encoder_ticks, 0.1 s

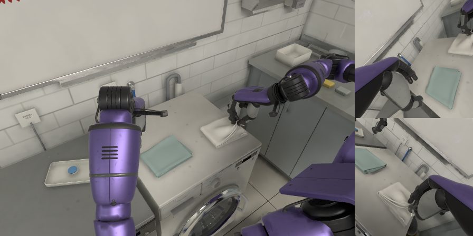R joints 80 21 -81 128 36 -101 84, 617 7 79, 12 2 -99, 97 19 12, 0, tips 28 73 215, 41 99 218, 10 99 217, -17 75 98, -38 73 89. L joints 47 57 -15 111 74 -90 2, 720 499 173, 0 0 -100, -86 50 1, 69, tips 26 -35 217, 42 -130 219, 11 -130 219, -17 -70 115, -38 -69 104. Torso joints 406. Camera 60 766 898, 61 -43 -67, -57 -82 1
2953,2288,1130,3502,2459,899,3009,0,28,73,215,41,99,218,10,99,217,-17,75,98,-38,73,89,2578,2697,1878,3311,2886,1025,2069,69,26,-35,217,42,-130,219,11,-130,219,-17,-70,115,-38,-69,104,406

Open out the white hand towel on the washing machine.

2966,2292,1136,3513,2454,909,2994,0,30,99,204,38,85,213,10,86,211,-18,76,97,-37,72,89,2578,2697,1878,3311,2885,1025,2069,69,26,-34,217,41,-130,219,11,-130,219,-17,-71,115,-37,-69,104,406
